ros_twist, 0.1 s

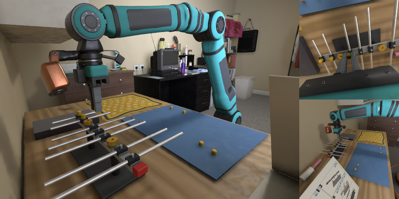R 860 -204 160, -1 0 -100, 19 98 0, 14. Base. Camera 1112 200 303, -75 -60 -27, -62 79 -3

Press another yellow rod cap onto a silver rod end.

twist: {linear: {x: 0.009, y: -0.004, z: -0.051}, angular: {x: 0.00, y: 0.00, z: 0.00}}
gripper: {position: 0.000}
cmd_vel: {linear: {x: 0.000, y: 0.000}, angular: {z: 0.00}}
